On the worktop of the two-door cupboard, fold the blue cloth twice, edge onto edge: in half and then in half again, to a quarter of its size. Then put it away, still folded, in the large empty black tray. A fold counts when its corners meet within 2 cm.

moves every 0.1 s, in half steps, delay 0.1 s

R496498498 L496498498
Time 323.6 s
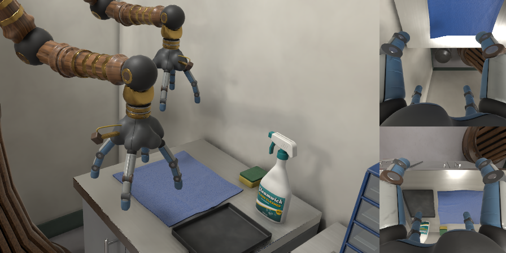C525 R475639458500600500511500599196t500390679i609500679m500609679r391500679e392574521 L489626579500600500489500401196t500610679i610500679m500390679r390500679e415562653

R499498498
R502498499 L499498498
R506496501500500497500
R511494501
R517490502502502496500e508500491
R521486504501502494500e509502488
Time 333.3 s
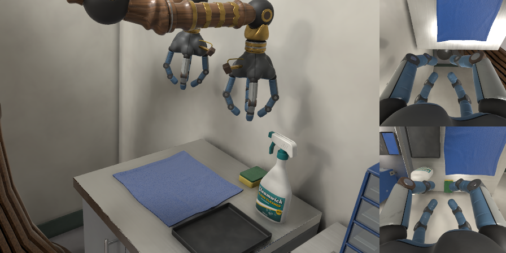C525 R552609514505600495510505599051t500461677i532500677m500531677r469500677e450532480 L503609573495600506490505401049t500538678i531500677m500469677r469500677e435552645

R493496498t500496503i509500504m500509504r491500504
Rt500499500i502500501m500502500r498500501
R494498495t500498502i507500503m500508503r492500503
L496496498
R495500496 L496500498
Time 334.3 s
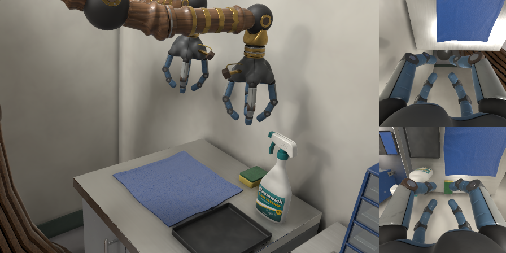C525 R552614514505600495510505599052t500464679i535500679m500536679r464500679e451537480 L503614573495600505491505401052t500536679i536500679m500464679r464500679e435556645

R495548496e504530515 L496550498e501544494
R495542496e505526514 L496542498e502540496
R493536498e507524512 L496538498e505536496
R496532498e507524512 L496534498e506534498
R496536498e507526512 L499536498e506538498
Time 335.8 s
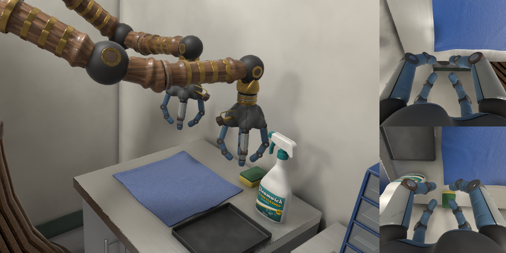C525 R552649514505600495510505599052t500464679i535500679m500536679r464500679e450571480 L503649573495600505491505401052t500536679i536500679m500464679r464500679e434591645

R496530498e507526509 L496530498e506534498
R496520498e506522508 L497520500e507528499
R496508498e506506508 L499508498
R495500496
hold
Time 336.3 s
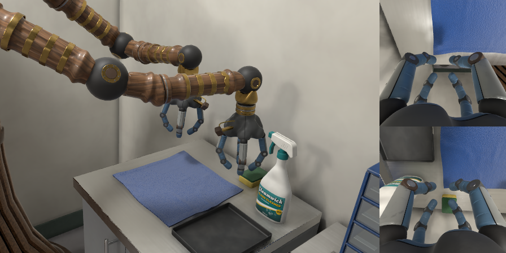C525 R552657514505600495510505599052t500464679i535500679m500536679r464500679e451580480 L503656573495600505491505401052t500536679i536500679m500464679r464500679e435599645

L496500498
hold
hold
R496504498 L499506498
R496518498e506506511 L499518498e503516498
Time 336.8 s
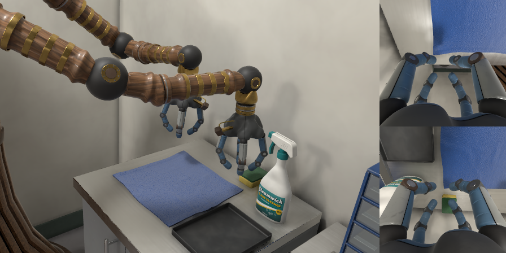C525 R552657514505600495510505599052t500464679i535500679m500536679r464500679e451580480 L503657573495600505491505401052t500536679i536500679m500464679r464500679e435599645

R496528498e506520511 L496528498e504530499
R496526498e506520511 L496526498e504528499
R496510498e506502511 L499512498e505512496
Re506492511
hold
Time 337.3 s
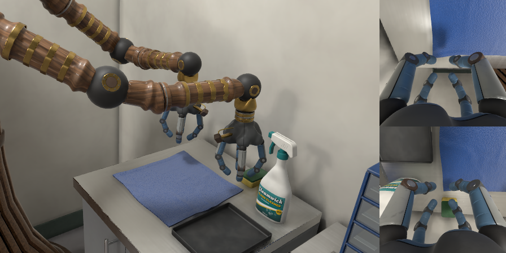C525 R552662514505600495510505599052t500464679i535500679m500536679r464500679e451586480 L503662573495600505491505401052t500536679i536500679m500464679r464500679e435605645

L496498498
hold
R498502497 L499502498
R497532500 L499532498
R496566501500498500500 L497566500
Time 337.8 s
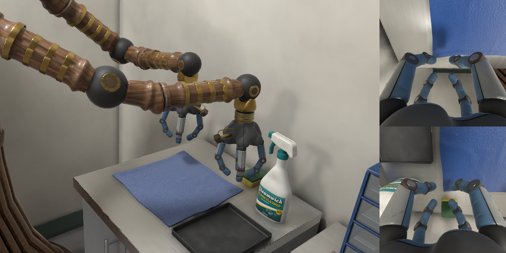C525 R552663514505600495510505599052t500464679i535500679m500536679r464500679e450586480 L503663573495600505490505401052t500536679i536500679m500464679r464500679e435605645

R494568499 L497568500e487520493
R496546498 L498548501e494510495
R494530499 L497530500e496506495
R493520498 L496520498
R492512496 L497514500
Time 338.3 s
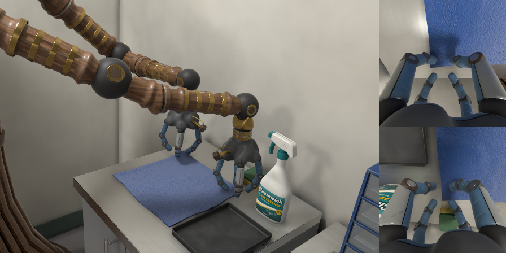C525 R552678515504600495509505599052t500464679i535500679m500536679r464500679e451582488 L503678573495600505491505401052t500536679i536500679m500464679r464500679e432609643

R492506496 L499508498
R490502497 L499504498499500498500
R490500497
Ri501500500m500501500
hold
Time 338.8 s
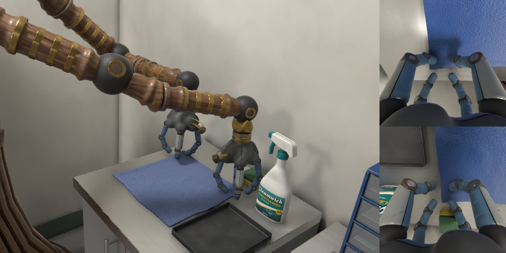C525 R552680515504600495509505599052t500464679i535500679m500535679r464500679e452580491 L503680573496600505491504401052t500535679i535500678m500464679r464500679e431610643

Lt500501500i501500501
R490502497 L498504497
R490506497 L496506498
R489508496 L497508500
R489510496i501501501 L497512500
Rm499503502
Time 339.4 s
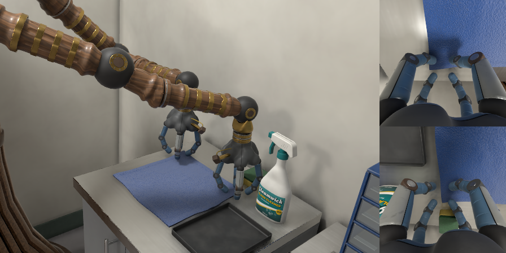C525 R552680515504600495509504599051t500464679i535499678m500534678r464500679e453577494 L503680573496600504491504401051t500535678i535500679m500464679r464500679e430611643

Ri502502502 Lt500502501i502501501
Ri503502502 Lt500502502
hold
Rt500502500i501502501m500502502r502500500 Lt500501501i500501501m500501500r501500500
R489510496t500508500i495501501m500495501r507500500e491518492 L498510497t500495501i494501501m500507500r507500500
R486510498t500512500i490501501m500490501r512500500e491530482 L498510494t500489500i489501500m500512500r512500500
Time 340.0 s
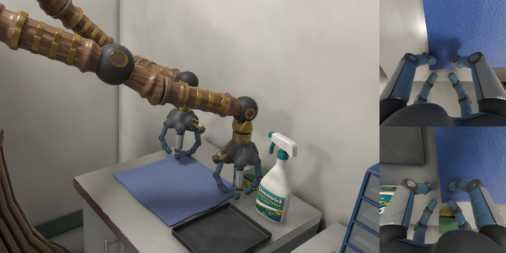C525 R552680515504600495509504600049t500465679i534499678m500534678r465500679e453575495 L503680573497600504490503401050t500534678i534499678m500465679r465500679e430611643

R485510497t500513500i490501501m500490501r512500500e491528482 L499510493t500489500i489501500m500512500r512500500
R484510495t500512500i489501501m501489501r513500500e490524487 L499510493t500489500i488501500m500512500r512500500
R484510495t500506500i493501501m501491501r506500500e491520492 L498508494t500498499i496500498m500506497r505500497
R483510498t500504499i495500500m500495500r506500499e492516493 L498508494t500487493i480500489m500522488r521500488
R485510497t500504498i496500498m500497498r506500497e495512496 L498508494t500477485i466500477m500534476r534500476
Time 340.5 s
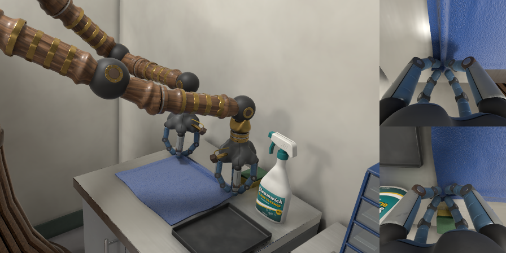C525 R550680516504600495509504600018t500482679i520500679m500519679r480500680e451583489 L503680572496600504491504401020t500520677i521500677m500481677r481500677e431611642

R486510498t500514493i483500490m500484490r520500489e497508500 L497506492t500474484i463500474m500534475r535500475
R486508498t500520488i474501482m501474483r528500481e497506502 L497502492i468500477m500530478r530499479
R486506498t500516490i476501485m501477486r524500484e497504502 L498502491
Rt500513492i480501488m501481488r520499487
Rt500512493i482501489m500482489r519499488 Lr529500478
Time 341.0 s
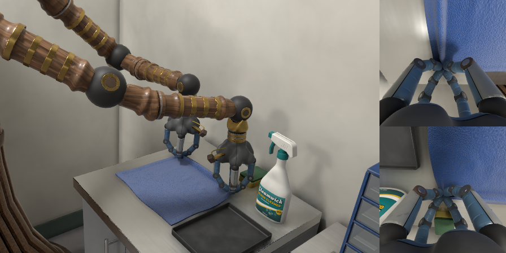C525 R549681517505600495509505599007t500488676i515499676m500514676r487501676e449588486 L504681570496600505491504401007t500514675i514499674m500488674r489500673e432611640

Rt500513492i480501488m500481488r520499487 Lm500530477
Rt500522485i469501477m500470478r531499476
R492502496t500524483i466501474m501467475r534500473 L498500497
R487486493 L492484493502498499500
R483464488500500497500m500467475 L487462490503498498500
R478454484504500495500r534499473 L481452485505500496500e511488501
R471454479505500496500 L475454481506500495500e511488501
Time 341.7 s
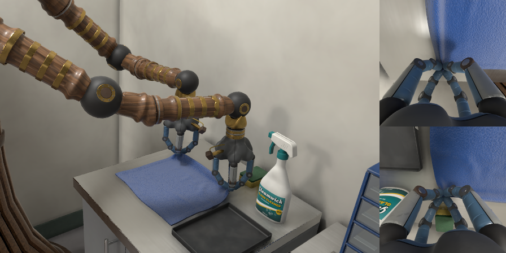C525 R547676515506600495509504599006t500488676i514500676m500514675r488501676e446593480 L502676569497600506491506401007t500514675i514499675m500488674r489501673e432611640

R465462474507500492500 L466462476507500492500e508494497
R462468471510500490500 L463468473510500490500
R470480478508498494500 L474480480507500492500
L490492490503500498500i468501476
L497500500
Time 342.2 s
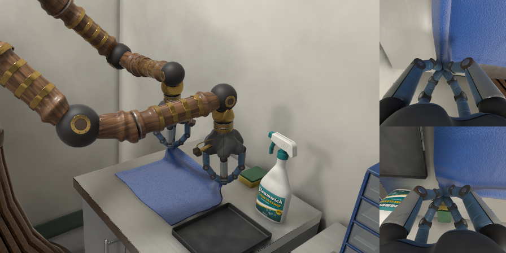C525 R540668510514599502509497600006t500489676i514500676m500514675r488501676e436607465 L495668563505599512492512401007t500514675i514499675m500488674r489500673e433610640

hold
hold
hold
hold
hold
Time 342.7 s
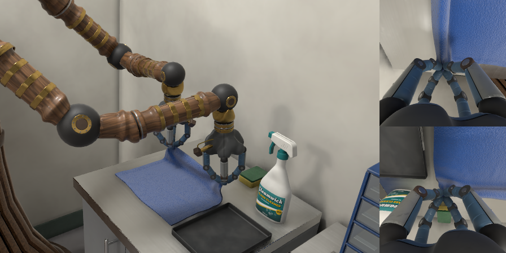C525 R540668510513599501509498600006t500489676i514500676m500514675r488501676e436607465 L495668564504599512492512401007t500514675i514499675m500488674r489500673e433610640

L498498497
hold
hold
L497498500
hold
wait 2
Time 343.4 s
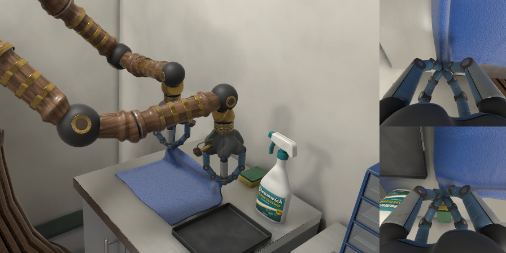C525 R540668510513599501509498600006t500489676i514500676m500514675r488501676e436607465 L495668563504599512492512401007t500514675i514499675m500488674r489500673e433610640

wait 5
R475480481507500492500 L475482481507500492500
R455466464512500486500 L453468466512500486500
R442472451515500483500 L439470454515500483500e513502475
R440486453515500483500 L439482454515500483500e517502469
R442500454515500483500 L441496457515500483500e513508462
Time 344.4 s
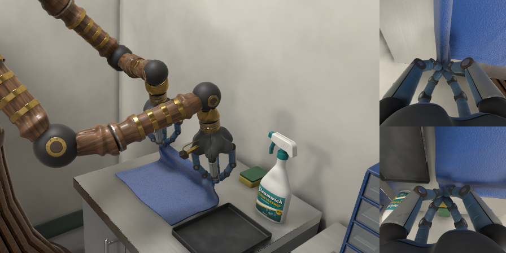C525 R531662502523597510508488599006t500489676i514500675m500514675r488501676e424618457 L486662556514597520494521402007t500514675i514499675m500488674r490500673e434610637

R443508456513500485500 L444508457513500485500e516506459
R447520458510500490500 L445522459511500489500e520500461
R449532461507500492500 L448532462509500493500e519500462
R451540463 L452538464505500496500e506510465
R456538466 L454538467502500499500e493518472
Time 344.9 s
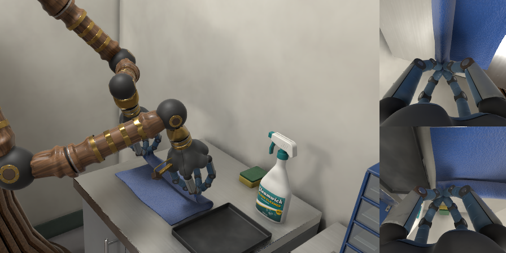C525 R517667491534592519506477597006t500489676i513500675m500514675r488501676e398634453 L471668545525592530497532405007t500514675i514499675m500488674r490500673e438612627

R472522481500500500500 L471522482
R491506495 L491506495
hold
hold
hold
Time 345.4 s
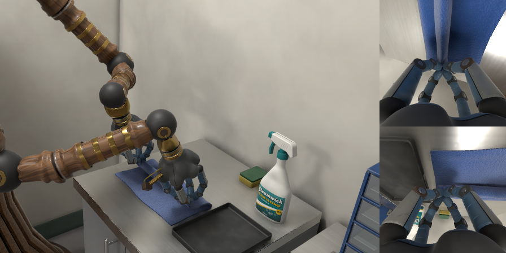C525 R513672488535592520506477597006t500489676i513500675m500514675r488501676e390638455 L467672542525592531497532405007t500514675i515499675m500488674r490500673e437614623

R497498500
R497500500
L498498501
hold
hold
hold
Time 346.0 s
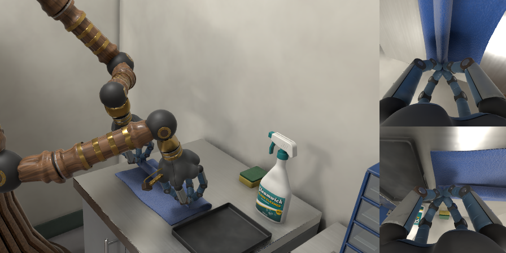C525 R513672488534592519506477597006t500489676i513500675m500514675r488501676e390638455 L467672542525592530497532405007t500514675i515499675m500488674r490500673e437614624

R492502496 L483502491
R487504493 L470506481e505502484
R485506491 L472508481m500530476e508498484
R487510490t500521485i470500477m500469477r531499476 L482510486
R489514493t500517489i475500483m500475483r526499482 L485514491
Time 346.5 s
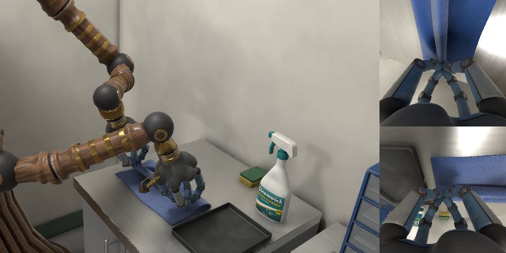C525 R510673486534592520506477597006t500489676i513500675m500514675r488501676e388639456 L462673539526592531497532405007t500514675i515499675m500488674r490500673e438615621

R491514495t500515490i478500485m500477485r523499484 L491514495t500482488i470501478m500528479r525500481
Rt500510493i484500490m501483490r517499489 L496508498t500485490i475501482m500523483r521500485
R496500498t500499499i497501498m501496498r503499497 Lt500486492i477501484m500521485r519500487
Rt500490502i508501503m501507503r491499502 Lt500491495i483501490m500515491r512500492
Rt500490502i509501503m501509503r490500502 Lt500501500i497501498m500501499r499500500
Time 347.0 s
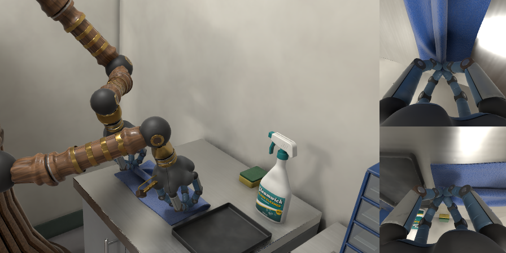C525 R509676485534592520506477597010t500486676i515499676m499515676r486500676e385640457 L461676537525592531497532405007t500514675i515499675m500488675r489500674e437616619

Rt500491502i509501503m501509503r489500503 Lt500508504i506501503m500491504r489500505
Rr494500501 Lt500510504i509501503m500489504r487500505
Rt500497500i504500500m500504500r496500500 Lt500511504i511501503m500486504r485500505
Rt500498500r498500500 Lt500506501i507500502m500492502r493500502
Lt500501500i503500500m500497500
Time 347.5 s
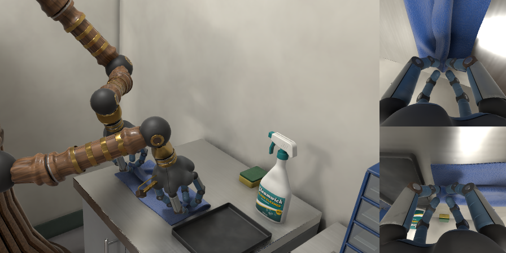C525 R509676485534592519506477597030t500475678i525500679m500525679r475500678e385640457 L461676537525592531497532405032t500526680i525500679m500475679r475500679e437616619

Rt500497500i504500500m500503500r497500500 Lt500500499i501500499m500499499r499500499
Rm500503500 Lt500502499i502500499m500498499r498500499
hold
Lt500502500
Rt500496500i503500500m500504500r496500500 Lt500503500i504500500m500497500r497500500
Lt500503500m500496500r496500500
hold
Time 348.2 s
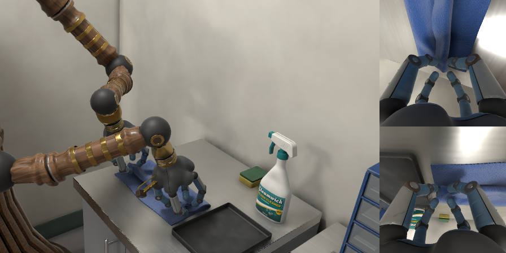C525 R509676485534592519506477597041t500470678i530500678m500530679r470500678e385640457 L461676537525592531497532405040t500530679i530500678m500471678r471500678e437616619

hold
Rt500497500i504500500m500503500r497500500 Lt500503500i504500500m500497500r497500500
Lt500503500
hold
Ri502500501r499500501
R498496501t500497500i504500500m500504500r496500500 L497496500t500503500i503500500m500496500r496500500
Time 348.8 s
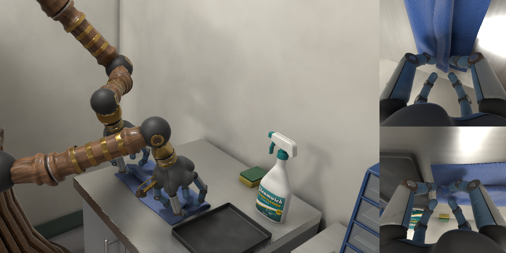C525 R509676485534592519506477597049t500465678i534500678m500534679r466500678e385640457 L461676537525592531497532405049t500534679i535500678m500466678r466500678e437616619

R498482501496500505500t500491500i509500500m500509500r491500500 L498482501495500504500t500509500i508500500m500491500r491500500
R498470501493500511500t500488500i513500500m500513500r487500500 L498470501491500507500t500513500i512500500m500487500r487500500
R501472502493500513500 L500472503487502510500e497494522
R500478503492500516500 L500480503486502511500e496496524
R498486504491500517500 L502488503486500511500e490500523
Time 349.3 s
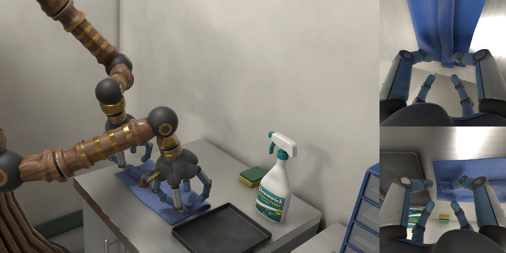C525 R509671485527595515507482598074t500453678i547500679m500547679r453500679e391637454 L461671537520595523495525403074t500547679i546500678m500454678r454500678e436616623

R498494507491500517500 L503496498485500514500
R497498510489498519500 L508498497484500515500
R495500514488498520500 L511498494481500515500
R492500516487500523500 L512500493479502516500
R491500517487500523500 L514502492479502516500
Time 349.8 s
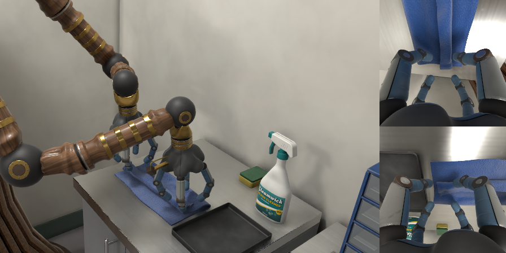C525 R508670487509599505509495599076t500453678i548500679m500548679r452500679e405631452 L463670536507599508492508401076t500548679i547500678m500452679r452500679e431617629

R494498512491498515500 L509500495487500510500
L502498499495500504500
hold
hold
hold
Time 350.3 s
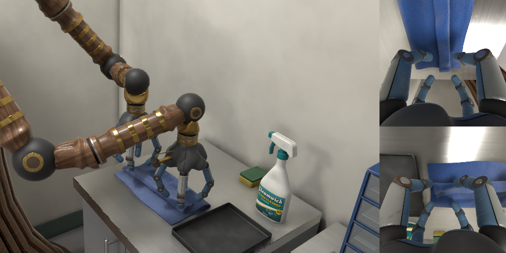C525 R507670489500600499508501600076t500453678i548500679m500548679r452500679e412626453 L465670535500600500491500400076t500548679i547500678m500452679r452500679e429618631

hold
R500500500 L498502501e507494499
hold
hold
hold
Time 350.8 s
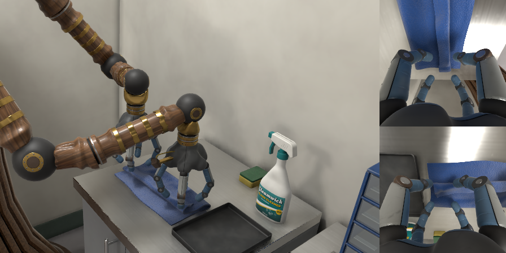C525 R507671489500600499508501600076t500453678i548500679m500548679r452500679e412626453 L465671535500600500491500400076t500548679i547500678m500452679r452500679e429618631

R494502515t500495500i504500500m500504500r496500500 L495502496t500503500i504500500m500497500r497500500
R492506529 L491508495
R494512522 L492514496
R496518508 L497518500
R496524501 L497524500
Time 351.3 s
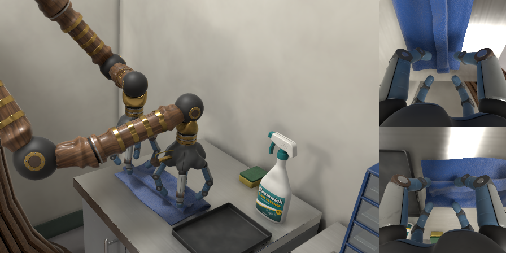C525 R506673493500600499509501600084t500448678i552500679m500552679r448500679e412627455 L464673534500600500491500400082t500551679i551500678m500450679r450500679e428619631

R497526500 L497526500
R498520497 L496520498
R491512492 L491512495
R468504469 L473504478500500500500e502504486
R447498445498500501500 L451500460498500501500e500510474
